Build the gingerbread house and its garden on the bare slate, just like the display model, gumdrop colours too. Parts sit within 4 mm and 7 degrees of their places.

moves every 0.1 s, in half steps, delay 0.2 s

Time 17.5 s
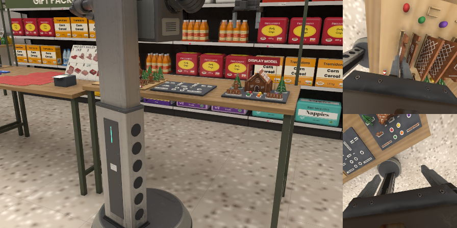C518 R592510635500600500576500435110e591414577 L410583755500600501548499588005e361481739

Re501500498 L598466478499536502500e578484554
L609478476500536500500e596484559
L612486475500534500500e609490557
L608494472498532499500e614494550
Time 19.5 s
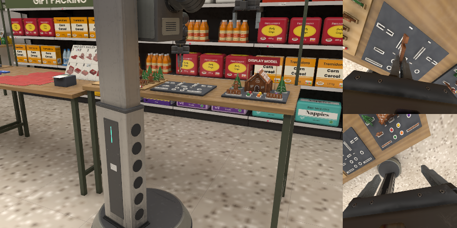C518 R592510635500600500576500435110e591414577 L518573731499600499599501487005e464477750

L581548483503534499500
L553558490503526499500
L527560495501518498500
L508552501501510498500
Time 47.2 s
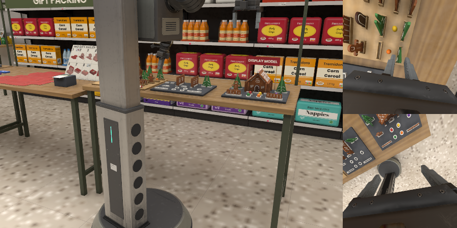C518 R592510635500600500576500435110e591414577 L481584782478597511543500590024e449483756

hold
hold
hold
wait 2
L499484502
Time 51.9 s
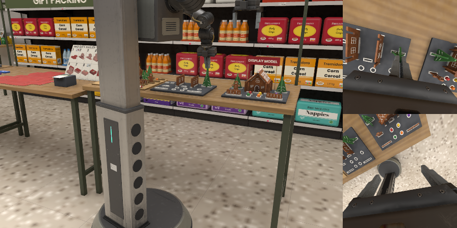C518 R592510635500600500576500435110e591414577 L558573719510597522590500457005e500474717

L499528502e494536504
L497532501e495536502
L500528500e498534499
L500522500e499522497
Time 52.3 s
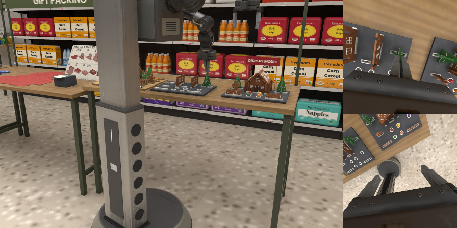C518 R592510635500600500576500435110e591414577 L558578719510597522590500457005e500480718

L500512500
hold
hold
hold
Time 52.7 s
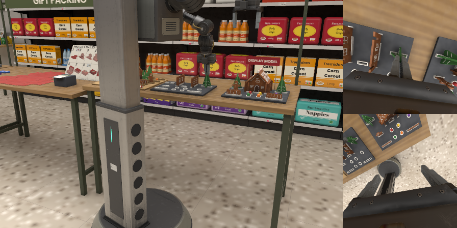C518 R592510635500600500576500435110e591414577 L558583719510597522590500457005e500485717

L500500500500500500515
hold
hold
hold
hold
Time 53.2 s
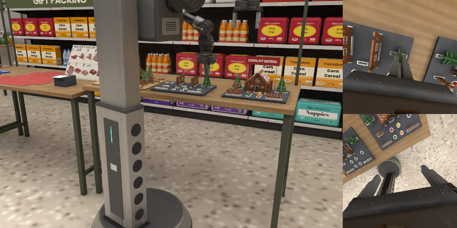C518 R592510635500600500576500435110e591414577 L558583719510597522590500457015e500485717

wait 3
L497486497
L496472492500500500504
L496460494498498499500
L489460500498494499500
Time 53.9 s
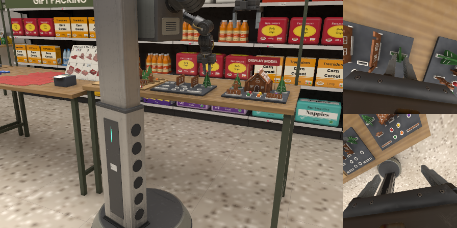C518 R592510635500600500576500435110e591414577 L558582719510597522590500457020e500485717

L469468510498484499500
L446478519496476499500
L427490531494468498500
L413498538494464500500
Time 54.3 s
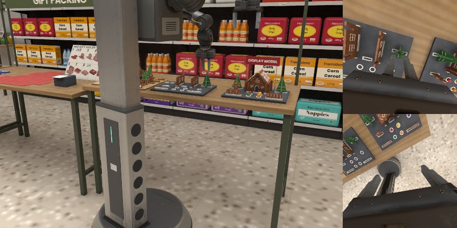C518 R593510635500600500576500435110e591414577 L555575718510597522593499462024e497479721

L406504540492462499500
L402506541492462499500e429502565
L401508538494462498500
L398508539494462498500
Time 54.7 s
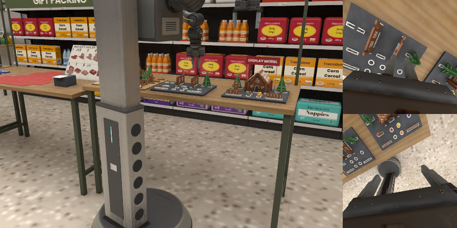C518 R592510635500600500576500435110e591414577 L538574726506598519599497486024e485479735

L398510539494462500500
L403508539494464500500
L402510541492462497500
L403510539492462497500e404506539
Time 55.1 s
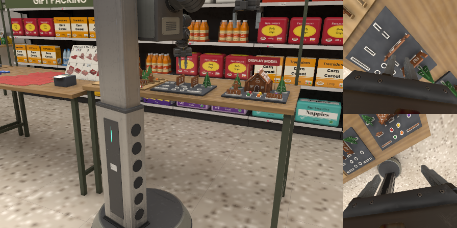C518 R592510635500600500576500435110e592414577 L517575734503599516599495513024e468480748

L401510536494464500500e405504533
L401510536494464500500e402502528
L406512536494462498500
L408514536494462498500
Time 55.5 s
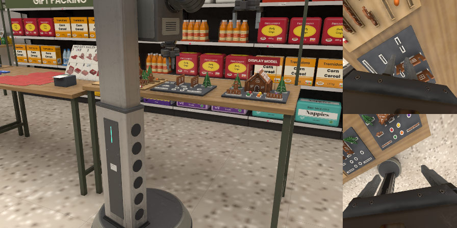C518 R592510635500600500576500435110e591414577 L497577742501599512592495540024e448481756

L407512538492462497500
L405510537492462497500
L403510537494464500500
L403512539494464500500e402498494
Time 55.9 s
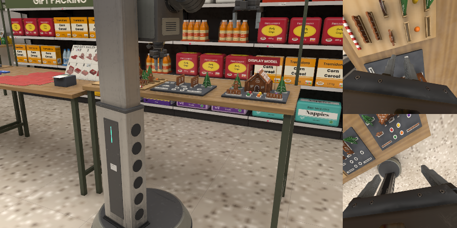C518 R592510635500600500576500435110e591414577 L477580750500600508577496563024e426483760

L410514537494464498500
L421516530494466498500
L439522522496472499500
L458526514496478499500
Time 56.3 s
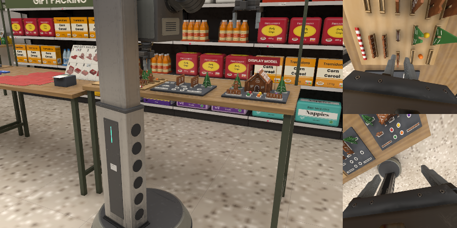C518 R592510635500600500576500435110e591414577 L458582758499600503558498581024e405483759

L478528507498486499500
L492524504
L500514500
L501504498500500500500
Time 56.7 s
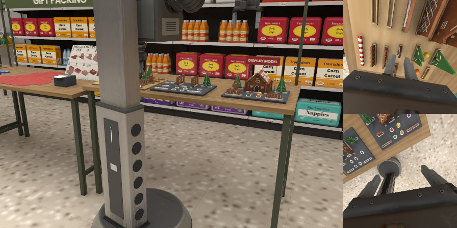C518 R592510635500600500576500435110e591414577 L448588761500600500544500590024e396486757

hold
hold
hold
L500508500
L500518500
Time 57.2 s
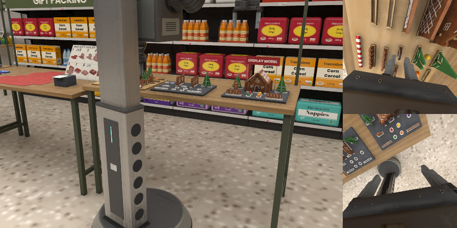C518 R592510635500600500576500435110e591414577 L448589761500600500543500590024e397487757

L500528500
L500534500
L500530500
L500520500
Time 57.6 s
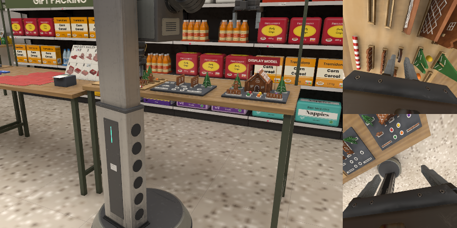C518 R592510635500600500576500435110e591414577 L448594761500600500543500590024e398489756

L500510500
hold
hold
L500498500500500500476
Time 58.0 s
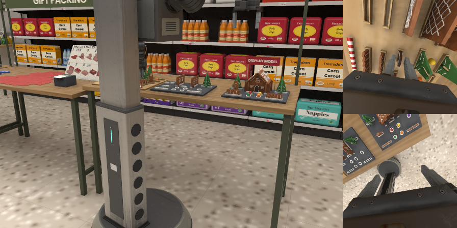C518 R592510635500600500576500435110e591414577 L448598761500600500543500590024e399492756

hold
L500500500
hold
hold
hold
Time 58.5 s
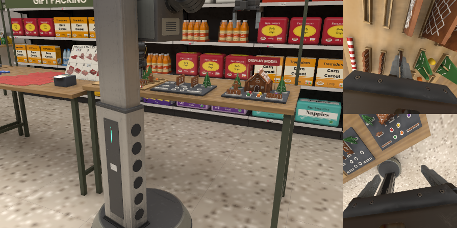C518 R592510635500600500576500435110e591414577 L448597761500600500543500590005e399492756

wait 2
L498484499
L498466499e493476502
L498454499
L499452497
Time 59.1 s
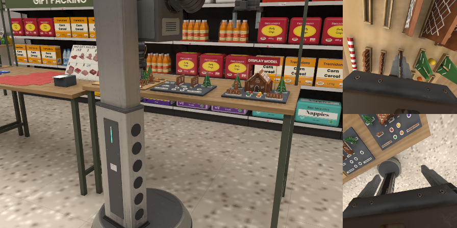C518 R592510635500600500576500435110e591414577 L448597761500600500543500590005e398491756

L504444495
L514440492
L537442480
L564446466
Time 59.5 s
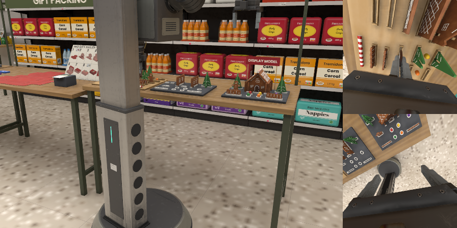C518 R592510635500600500576500435110e591414577 L448586760500600500543500590005e396485756

L586464453e583482518
L597482446
L601492441
L601494439
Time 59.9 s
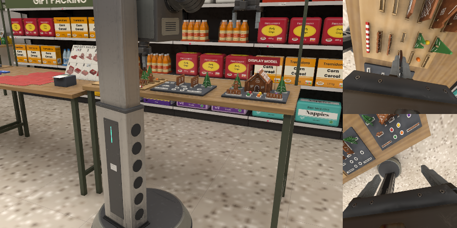C518 R592510635500600500576500435110e591414577 L459576754500600500543500590005e405481759

L598496442e614498497
L598498442e619482491
L600496443e620484482
L599496441e616496475
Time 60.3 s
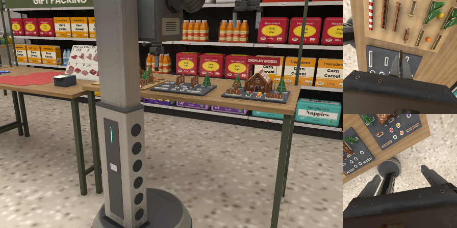C518 R592510635500600500576500435110e591414577 L480574742500600500543500590005e428481760

L599498439
L598504442
L597516446
L588530452
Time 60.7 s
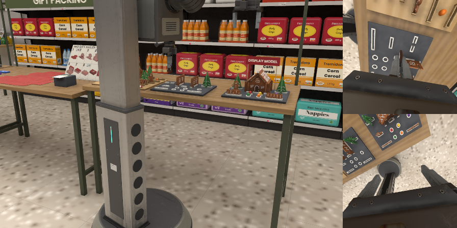C518 R593510635500600500576500435110e591414577 L501574730500600500543500590005e452479755

L564548464
L542560479e543540469
L519558490e522536480
L506548496
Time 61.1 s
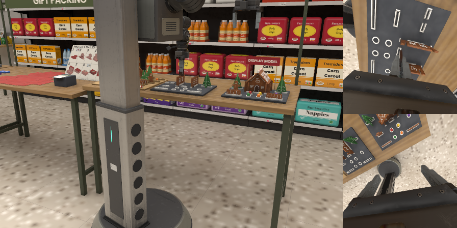C518 R593510635500600500576500435110e591414577 L519580720499600500543500590005e471485746

L500536500
L498528499
L500514500
hold
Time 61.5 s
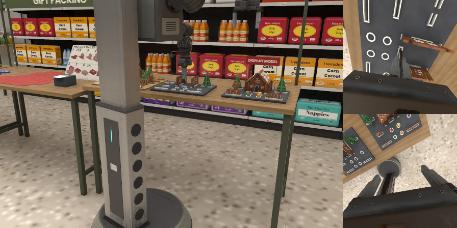C518 R592510635500600500576500435110e591414577 L521590718500600500543500590005e474492742

hold
hold
hold
L500504500
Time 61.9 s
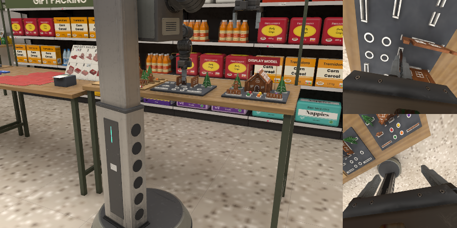C518 R593510635500600500576500435110e591414577 L521592718500600500543500590005e474493742

L500510500
L500512500
L500512500
L500510500
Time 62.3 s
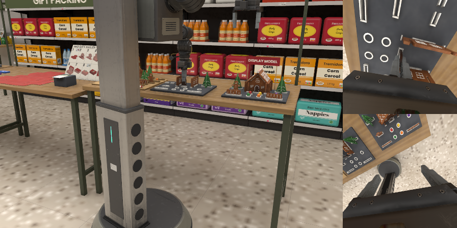C518 R592510635500600500576500435110e591414577 L521594718500600500543500590005e474494742

L500510500
L499510502
L497508501
hold
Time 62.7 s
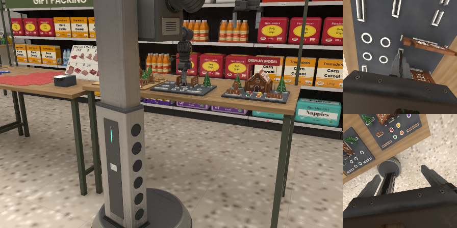C518 R592510635500600500576500435110e591414577 L521596718500600500543500590005e474496741

hold
hold
L499500502500500500515
hold
hold
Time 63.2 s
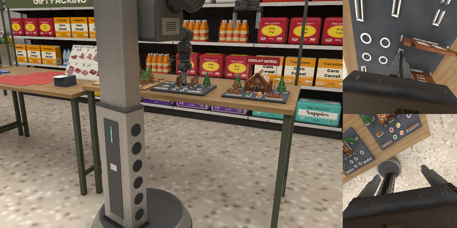C518 R593510635500600500576500435110e591414577 L521596718500600500543500590005e474496741

hold
L501500498
hold
hold
hold
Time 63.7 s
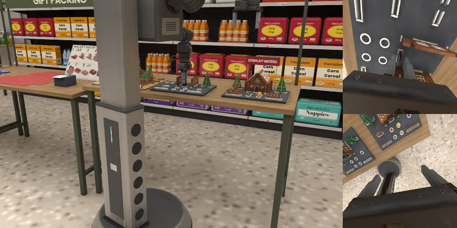C518 R592510635500600500576500435110e591414577 L521596718500600500543500590020e474496741

L500486500
L500470500500500500504
L500454500
L494446500
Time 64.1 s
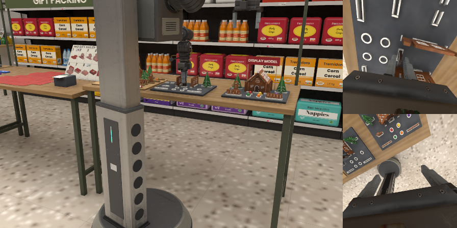C518 R592510635500600500576500435110e591414577 L521595718500600500543500590020e474496742

L476450508499500497500e471460526
L453462519497500497500
L425478530497500497500
L406492536496500494500
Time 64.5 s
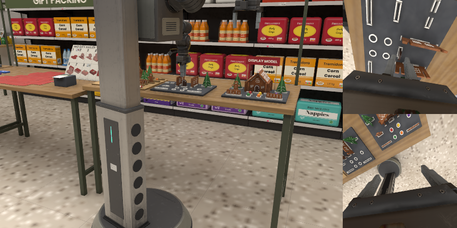C518 R593510635500600500576500435110e591414577 L518585719502600500543500590024e471489745

L398502539496500494500
L398506539496500494500
L401510538498500495500e385496530
L401512538498500495500
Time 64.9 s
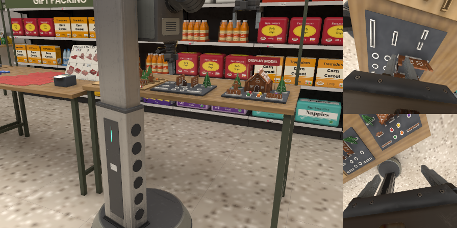C518 R592510635500600500576500435110e591414577 L499583727506600497543500590024e451487755

L401512538498500495500
L398512539498500495500
L396514540498500495500
L400514540496500494500
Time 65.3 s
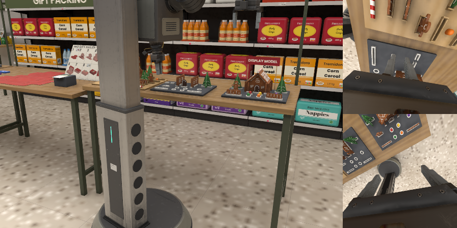C518 R593510635500600500576500435110e591414577 L479585735510599496543500590024e427487759

L408514536496500494500
L417514533498500495500e401494478
L435514525500500496500
L453516517
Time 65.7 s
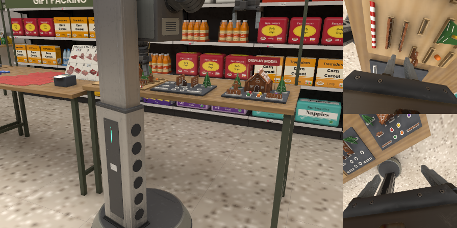C518 R592510635500600500576500435110e591414577 L459588743514599493543500590024e400488757

L476516508
L492514505
L499508502
hold
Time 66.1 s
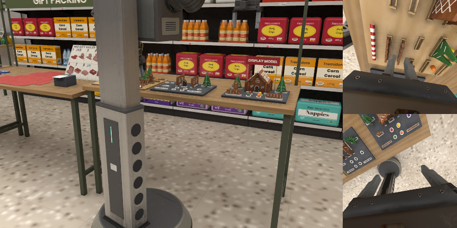C518 R592510635500600500576500435110e591414577 L450592746515599493543500590024e389488754

hold
L500500500
hold
L503506499498500499500
L503514497
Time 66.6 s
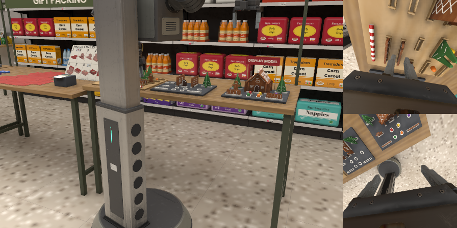C518 R592510635500600500576500435110e591414577 L450592746515599493543500590024e389488754

L505520498
L505526498
L505526498
L501522498
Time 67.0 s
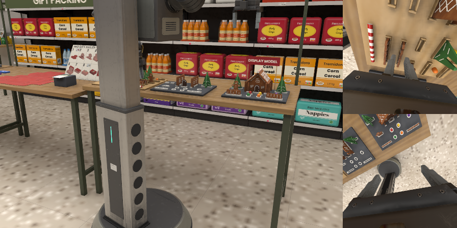C518 R592510635500600500576500435110e591414577 L451595746515599492543501590024e391490754

L501514498
hold
hold
hold
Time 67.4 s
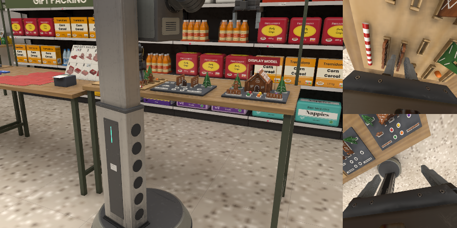C518 R592510635500600500576500435110e591414577 L452599745515598492543501590024e392493754

L500500500501500498476
hold
hold
hold
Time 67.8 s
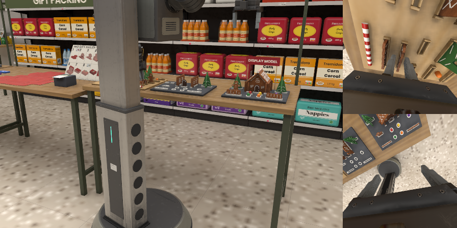C518 R592510635500600500576500435110e591414577 L451600745516598492543500590024e392493754

hold
L500500500
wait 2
L500484500
L500470500
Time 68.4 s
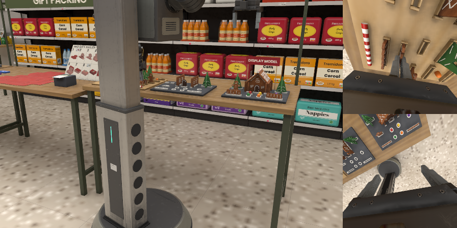C518 R592510635500600500576500435110e591414577 L452600745516598492543500590005e392493754

L501466498
L504470495
L521474484e518484509
L542478468
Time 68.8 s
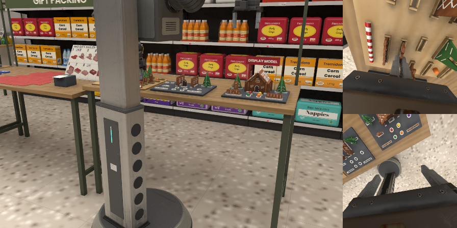C518 R592510635500600500576500435110e591414577 L452595745516598492543500590005e390490754

L566482450
L581486436499500502500
L590492431
L590496429
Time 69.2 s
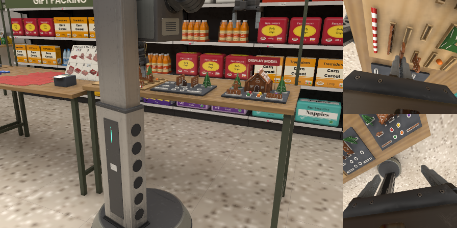C518 R592510635500600500576500435110e591414577 L459590739516598492543500590005e397489756

L590500429e620516504
L593502428e627514496
L594502430e626514487
L593500432e621516479
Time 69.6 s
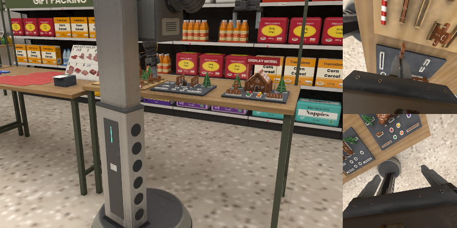C518 R592510635500600500576500435110e591414577 L478589725515598492543500590005e421493759

L591500431e620514470
L593500428e619514461
L592498430e615510453
L591498431e606508450
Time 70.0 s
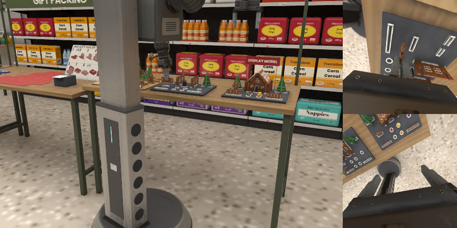C518 R592510635500600500576500435110e591414577 L497590711515598492543500590005e446496755

L591502433e600510443
L590508431e593514438
L582510434e583514437
L575510440e572512439
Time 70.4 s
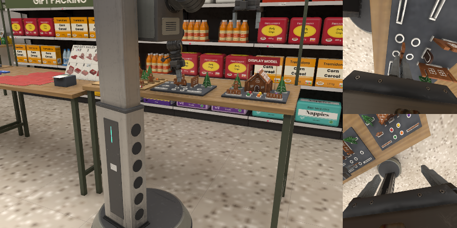C518 R592510635500600500576500435110e591414577 L517590696515599492543501590005e469498744

L560510454
L542510468
L523512485
L508512496
